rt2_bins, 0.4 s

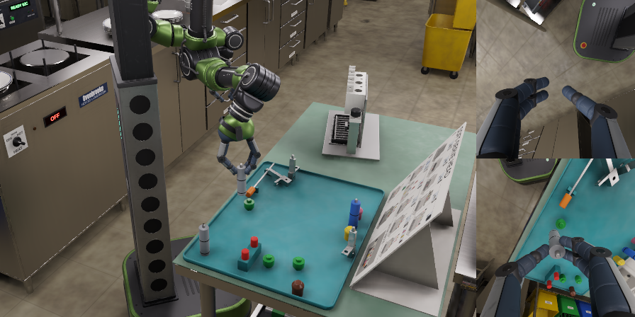R 84 -491 1041, 8 -7 -99, 99 -9 8, 13, tips 0 -16 144, 12 14 147, -12 15 146. L 249 227 911, 19 1 -98, -98 -4 -19, 20, tips 0 19 145, 12 -18 147, -12 -18 147. Base. Camera -266 -1610 1772, 25 82 -51, 96 -29 0

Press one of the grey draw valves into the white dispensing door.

0 193 87 135 93 95 104 255 128 128 128 128 128 128 128 128 128 128 128 128 128 128 128 213 128 128 128 128 128 128 128 128 128 128 128 128
